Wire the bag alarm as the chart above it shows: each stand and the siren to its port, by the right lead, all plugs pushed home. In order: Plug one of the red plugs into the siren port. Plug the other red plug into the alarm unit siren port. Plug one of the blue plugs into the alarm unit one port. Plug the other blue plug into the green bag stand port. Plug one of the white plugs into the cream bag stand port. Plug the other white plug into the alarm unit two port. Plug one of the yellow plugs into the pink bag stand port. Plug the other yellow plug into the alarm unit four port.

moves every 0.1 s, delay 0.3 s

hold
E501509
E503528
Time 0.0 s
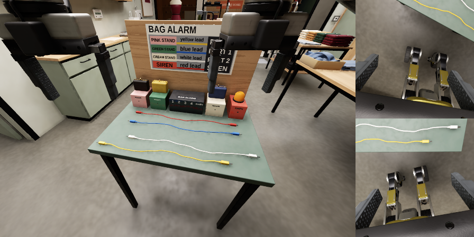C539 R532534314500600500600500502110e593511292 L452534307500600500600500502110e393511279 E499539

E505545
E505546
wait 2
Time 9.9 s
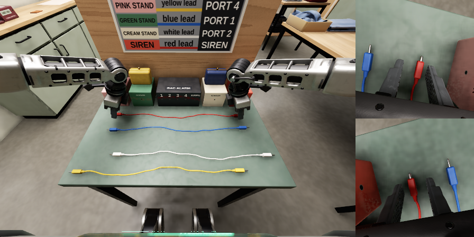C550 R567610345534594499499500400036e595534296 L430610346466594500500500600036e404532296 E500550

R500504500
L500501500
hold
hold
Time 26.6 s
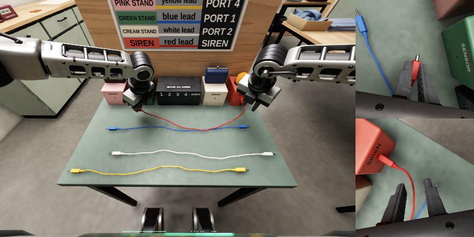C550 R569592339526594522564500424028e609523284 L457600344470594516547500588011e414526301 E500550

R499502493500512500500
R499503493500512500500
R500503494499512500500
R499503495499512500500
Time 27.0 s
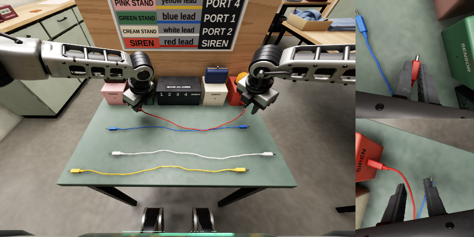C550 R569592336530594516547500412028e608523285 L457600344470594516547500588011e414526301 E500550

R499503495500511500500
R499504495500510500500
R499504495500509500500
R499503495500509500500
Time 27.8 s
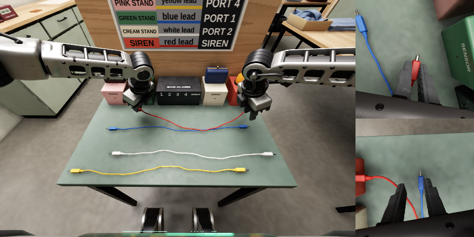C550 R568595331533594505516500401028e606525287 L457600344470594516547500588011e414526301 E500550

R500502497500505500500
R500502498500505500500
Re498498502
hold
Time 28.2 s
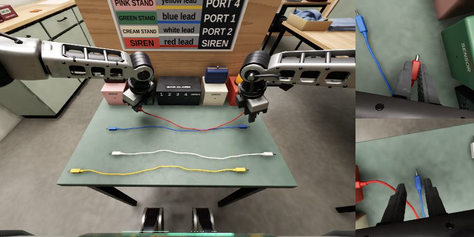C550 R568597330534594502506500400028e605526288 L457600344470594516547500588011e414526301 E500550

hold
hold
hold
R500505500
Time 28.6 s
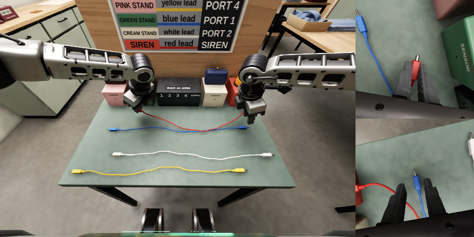C550 R568599329534594500502500400028e605527288 L457602344470594516547500588011e414527301 E500550

R500511500
R500516500
R501518499500500500503
R500518499
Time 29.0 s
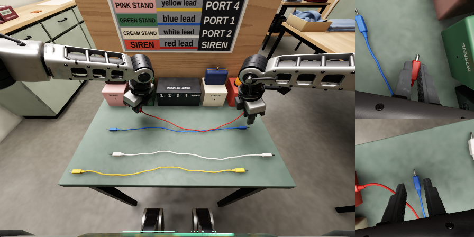C550 R568600329534594500502500400028e605528289 L457601344470594516547500588011e414527301 E500550

R500518499500500500495
R500516500
R500513500501500500500
R500507500
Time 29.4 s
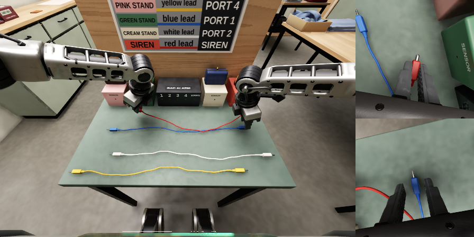C550 R568608329534594500502500400031e604532289 L457601344470594516547500588011e414527301 E500550

R500502500
hold
hold
hold
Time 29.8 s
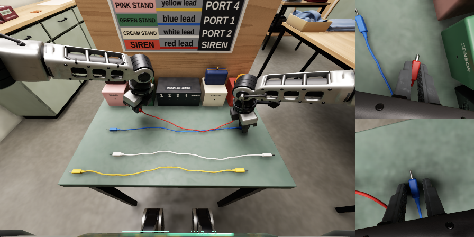C550 R568613329534594501502500400026e603533290 L457601344470594516547500588011e414527301 E500550

hold
R500500500500500500489
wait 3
R500500500500500500485
hold
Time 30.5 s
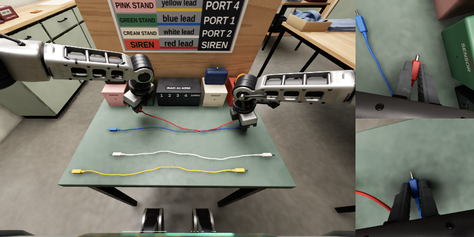C550 R568613329534594501502500400015e603533290 L457601344470594516547500588011e414527301 E500550

hold
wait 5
R500498497
R499496495 L500499500
R498495494500501500500 L501498500500501500500
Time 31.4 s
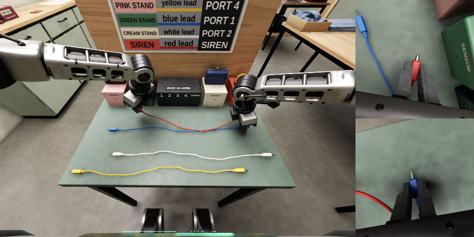C550 R568613329534594501502500400011e603533290 L457601344470594516547500588011e414527301 E500550

R497494493 L501497500
R497493491 L501497499500502500500
R497493490 L501498499500503500500
R496492488 L502498500500503500500
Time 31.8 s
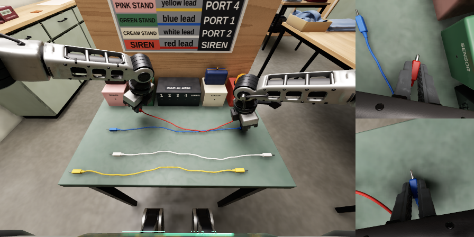C550 R567611327534594501501500400011e604533289 L457601344470594516548500588011e414527301 E500550

R495491486499500500500 L503498500500503500500
R494489483 L504498500500504500500
R493488480 L504498500500505500500
R492487477500499499500e503492497 L504498499500506500500e500500500
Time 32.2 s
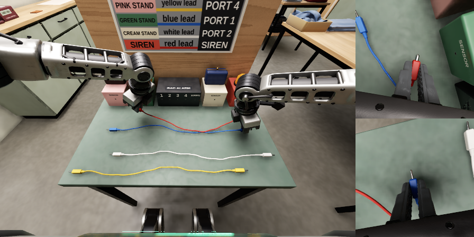C550 R566607322534594501501500400011e606531287 L458600344471594517552500586011e414526301 E500550

R491487475 L505498499500507500500
R491487473499498500500 L507499499500507500500
R491487474 L511499499500507500500
R493488477500498500500 L519500499500510500500
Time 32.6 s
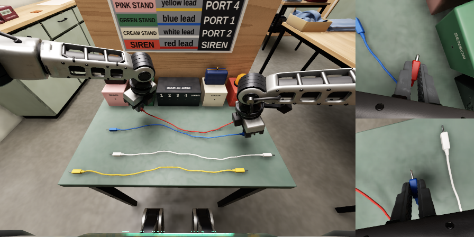C550 R562601313534594501502500400011e607528286 L460599344472594520559500581011e414525301 E500550

R495489481 L526500498500512500500
R496491486499498500500 L533500498500514500500
R496494491499498500500 L538500499500515499500e523499507
R496495493500498500500e497495502 L541500499500516499500
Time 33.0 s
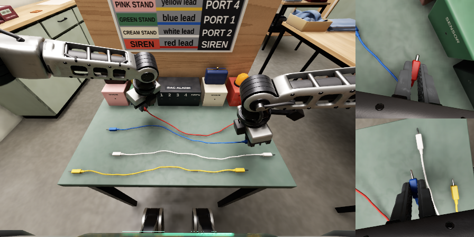C550 R559596302534594502505500400011e608526285 L466598343475594523569500572011e418526303 E500550

R496495494500498500500 L543499500500517500500
R496496495500498500500 L543499500501517500500
R497497496500498500500 L541501501501516500500
R497496497500498500500 L537501502500515500500
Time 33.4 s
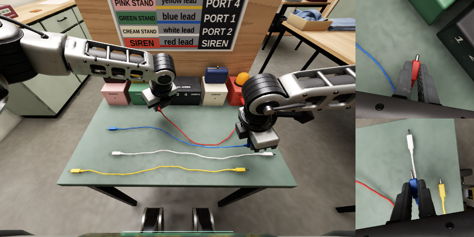C550 R557592298534594503508500400011e607524286 L483598343482594528584500554011e430525306 E500550

R497496497500497500500 L532502503500514500500
R497496497500497500500 L527502504500512499500
R497497498500498500500 L524502505500511499500
R498498498500498500500 L521503504500510500500e517501500
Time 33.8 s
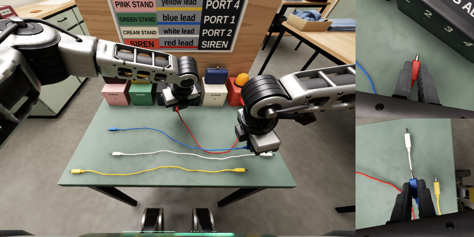C550 R556591296534594504511500401011e607524286 L501598344489594532595501532011e441528307 E500550

R498499498500498500500 L520503503500509500500
R498499498500498500500 L518503503500508500500
R499499499500497500500 L516503503500508499500
R500498500 L513502502500507499500
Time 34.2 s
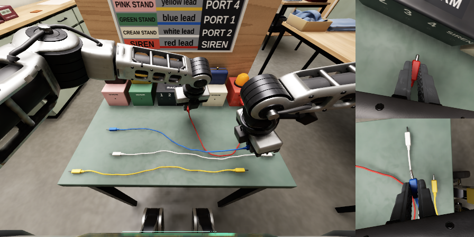C550 R555590295534594505515500401011e606523287 L511600345494594534599500516011e448529307 E500550

R500498501500498500500 L512503502501506500500
L512503502501505500500
R500500500500499500500 L510502501500504500500
L505501501500503500500
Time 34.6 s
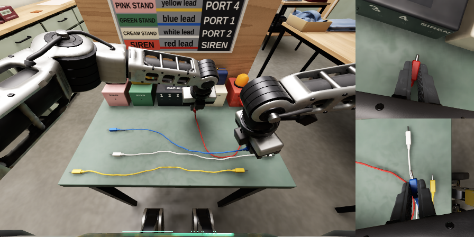C550 R554590295534594506518500402011e606523287 L518601346499594534600500505011e453531307 E500550

hold
L500500500
hold
L500500500
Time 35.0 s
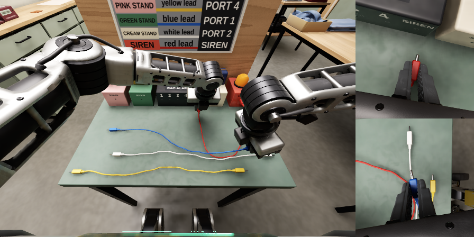C550 R554590295534594507520500402011e606523287 L521602347501594534600500499011e455532307 E500550

L499500503
L497500505
L496501507
L496501508500499500500
L497501509
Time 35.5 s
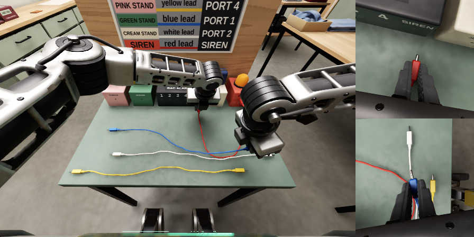C550 R554590295534594507520500402011e606523287 L521602348500594534600500499011e454532307 E500550

L498500509
L498500508
L499500508
L500500507
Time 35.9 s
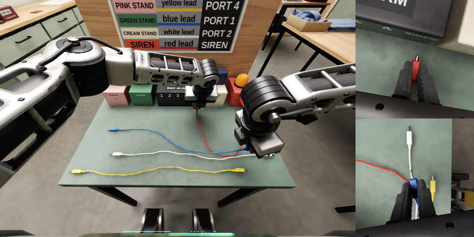C550 R554590295534594507520500402011e606523287 L519603352500594534600500500011e454533307 E500550

L500500506
hold
hold
L500500500
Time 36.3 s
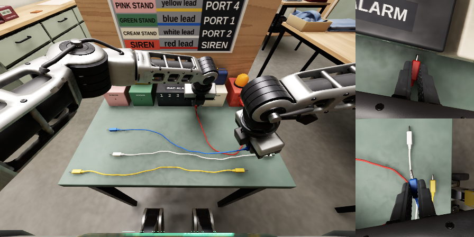C550 R554590295534594507520500402011e606523287 L519603355500594534600500500011e455534306 E500550

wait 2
L499499500
L498498501
L499499502
L500500502
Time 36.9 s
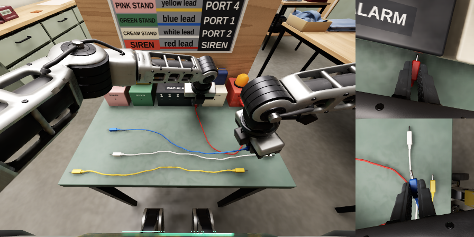C550 R554590295534594507520500402011e606523287 L519603355500594534600500500011e455534306 E500550

L500500502
L500500502
L499501503
hold
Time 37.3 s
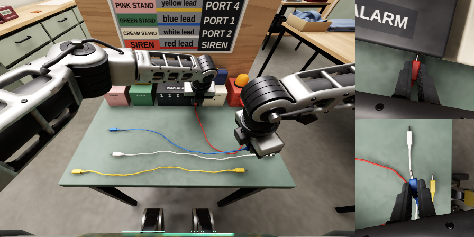C550 R554590295534594507520500402011e606523287 L519602356501594534600500499011e455534306 E500550

L499500503
hold
L499500504
L499500504
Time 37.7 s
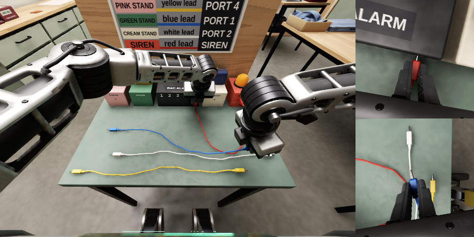C550 R554590295534594507520500402011e606523287 L519602357500594534600500499011e456534306 E500550

L499501505
L499501505
L499501505
L499501506
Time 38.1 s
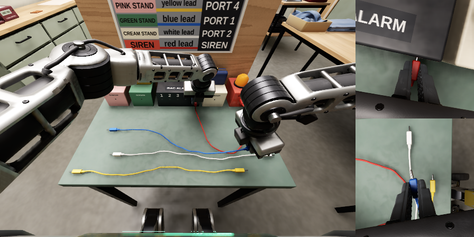C550 R554590295534594507520500402011e606523287 L519602357500594534600500499011e456534306 E500550

L499501507
hold
L500501500500500500500
L499501499
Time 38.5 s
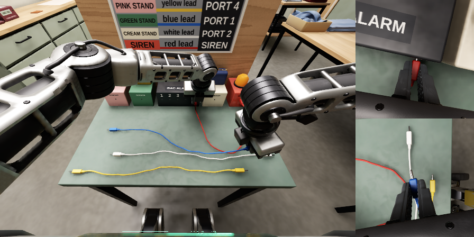C550 R554590295534594507520500402011e606523287 L519602358500594533600500500011e457535306 E500550

L499501499500500500500
hold
hold
hold
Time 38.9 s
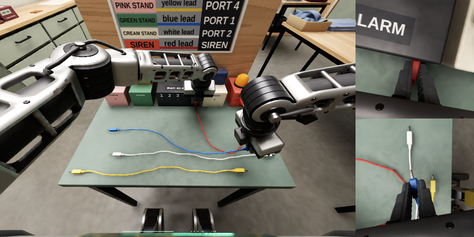C550 R554590295534594507520500402011e606523287 L519602358500594534600500499011e456535306 E500550

hold
L499501500
L499500501
L499500502
hold
L499500503501500500500
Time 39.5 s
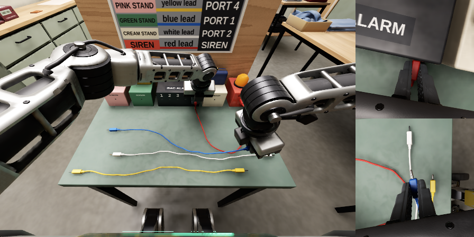C550 R554590295534594507520500402011e606523287 L519602358500594534600500499011e456535306 E500550

L499500504
L499500505
L499500506
L499500507
L499501507
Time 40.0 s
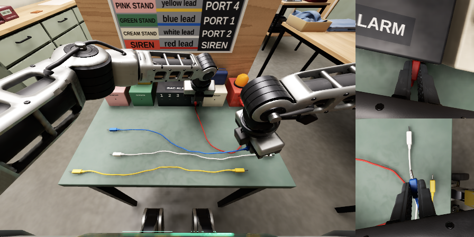C550 R554590295534594507520500402011e606523287 L519602358500594533600500499011e457535306 E500550

L499500507
L499500507
L499500508
L499500509
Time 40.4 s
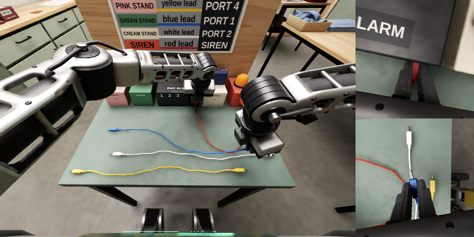C550 R554590295534594507520500402011e606523287 L519602359500594533600500499011e457535306 E500550

L499500510
L499501511
L499501512
hold
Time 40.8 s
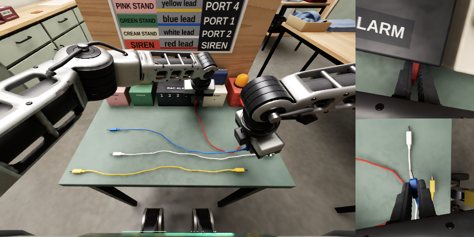C550 R554590295534594507520500402011e606523287 L519602359500595532600500499011e457535306 E500550

L499501502501500500500
hold
hold
hold
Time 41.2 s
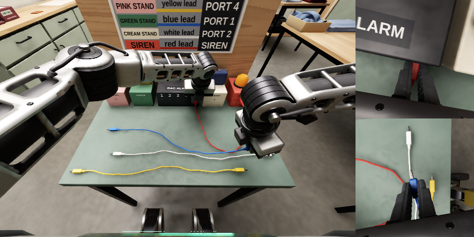C550 R554590295534594507520500402011e606523287 L519602359500595532600500499011e457535306 E500550

hold
hold
L499501502502500500500
hold
L499500501
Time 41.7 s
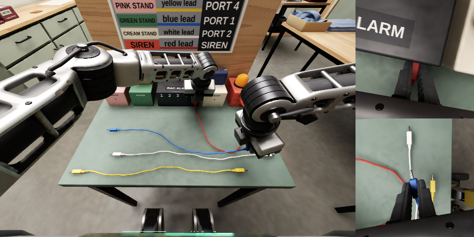C550 R554590295534594507520500402011e606523287 L519602359500595533600500499011e457535306 E500550

hold
L499500500
hold
hold
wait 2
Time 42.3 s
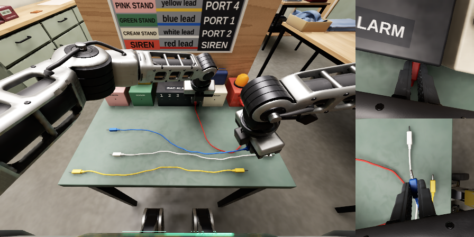C550 R554590295534594507520500402011e606523287 L519602358500594534600500499011e456535306 E500550

hold
hold
hold
hold
L499500499
L500500499
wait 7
L500500498500500500517
hold
L500500499
hold
hold
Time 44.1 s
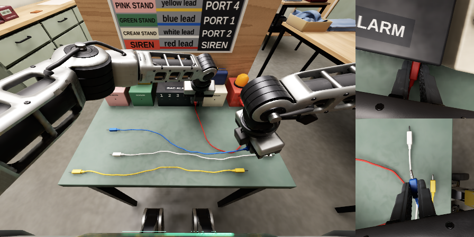C550 R554590295534594507520500402011e606523287 L519603358500594534600500499028e456535306 E500550

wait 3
L500497498
L500493496500499500500
L500490496
L500490496500499500500
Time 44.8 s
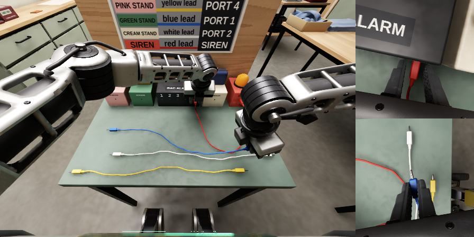C550 R554590295534594507520500402011e606523287 L519602358500594534600500499028e456535306 E500550

L500490495500498500500
L500490494500497499500
L498491495500497500500
L496493496499497500500
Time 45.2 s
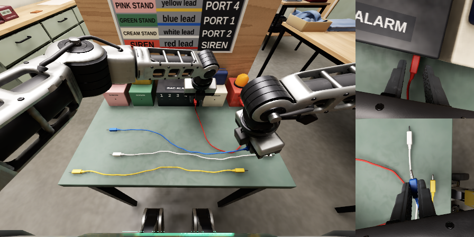C550 R554590295534594507520500402011e606523287 L519599356500594535600500501028e455533306 E500550

L495495496499495500500
L493497495500494500500
L488498494500493500500
L483498493500491500500e487493501
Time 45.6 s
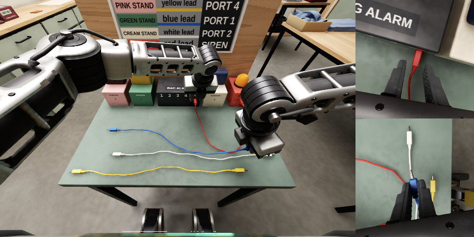C550 R554590295534594507520500402011e606523287 L518595354499594534600500505028e453531307 E500550

L478498493500489500500
L473499492500487500500
L468499491500485500500
L464498490500484500500
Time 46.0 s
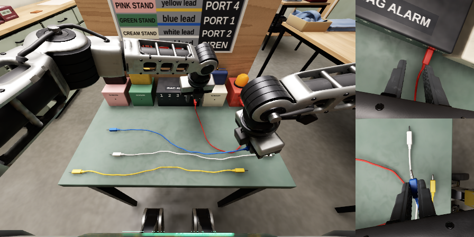C550 R554590295534594507520500402011e606523287 L513594351495594534599499517028e449529307 E500550

L461499490499483500500e473494498
L459499489499482501500
L459499489500481501500
L461499489500481500500
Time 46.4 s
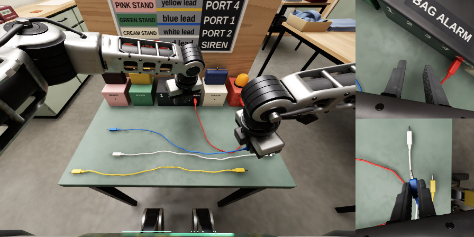C550 R554590295534594507520500402011e606523287 L497593347487594532591499541028e435526307 E500550

L462499489499482500500
L464499490499482500504
L467499490500483500500e477496492
L469500490500485501497
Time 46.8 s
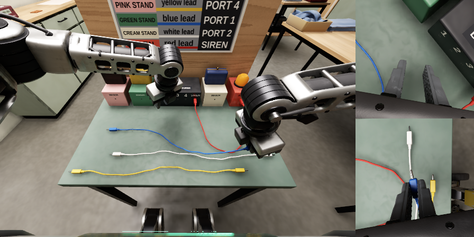C550 R554589295534594507520500402011e606523287 L479592342478594526576499565028e422525304 E500550

L471501491499485501500
L472502492499485500500
L474502492500486500500
L475503491500487500500
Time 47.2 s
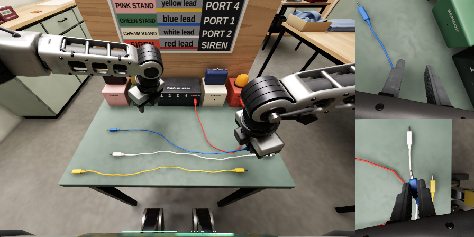C550 R554590295534594507520500402011e606523287 L464592337472594520557500582029e413525301 E500550

L476505491500487500500
L478506492500487500500
L479506493499488500500e488500492
L480506493499489501500
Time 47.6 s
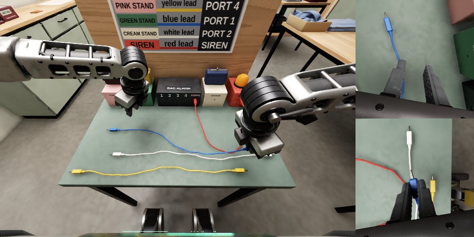C550 R554590295534594507520500402011e606523287 L453593334469594513538500592029e405526296 E500550

L481506494500489501500
L482506494500489500500
L484506495500490500500
L486506495500491500500
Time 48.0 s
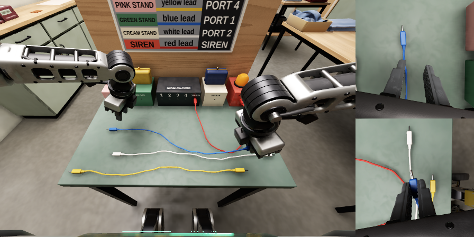C550 R554589295534594507520500402011e606523287 L443596330467594507521500598029e399527293 E500550

L487506496500492500500
L487505496500493500500
L488504497500493500500
L490504497500494500500
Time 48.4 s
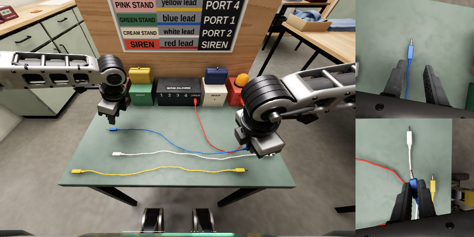C550 R554589295534594507520500402011e606523287 L436599328466594502506500600029e395528290 E500550

hold
hold
L500500500
hold
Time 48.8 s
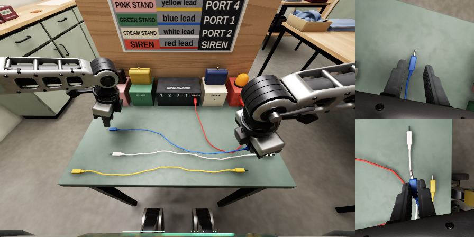C550 R554589295534594507520500402011e606523287 L432600327466594499496500600029e393529288 E500550

hold
L500504500
L500509500500500500503
L500514500
L499516500500500500495
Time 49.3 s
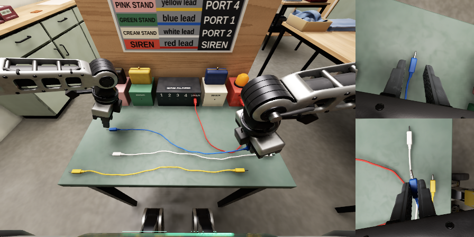C550 R554589295534594507520500402011e606523287 L432601327466594499496500600029e393529288 E500550

L499517500e502504502
L500516500
L500513500
L499511500
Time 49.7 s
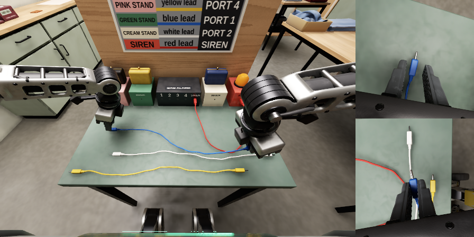C550 R554589295534594507520500402011e606523287 L431607326466594498496500600027e394532288 E500550

L499506500
L500502500
hold
hold
